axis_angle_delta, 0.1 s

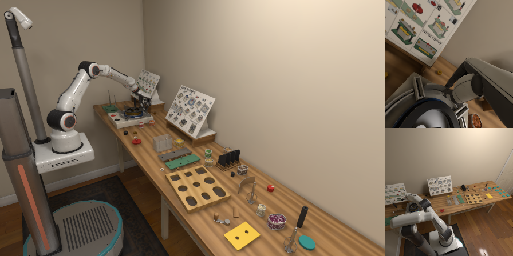R 736 372 89, 4 1 -100, 100 -3 4, 0, tips 22 56 177, 24 77 179, 9 64 89, -14 61 79, -31 59 72. Base. Camera -2 -1356 748, 54 73 -41, 82 -57 5

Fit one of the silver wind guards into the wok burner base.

position: 0.0 0.0 0.2; rotation: -0.72 0.54 -0.44 0.1; thumb: 0.0 -0.2 -0.1; index: 0.0 0.2 -0.1; middle: 0.0 -0.1 0.0; ring: -0.1 0.0 0.0; little: 0.1 0.0 0.1
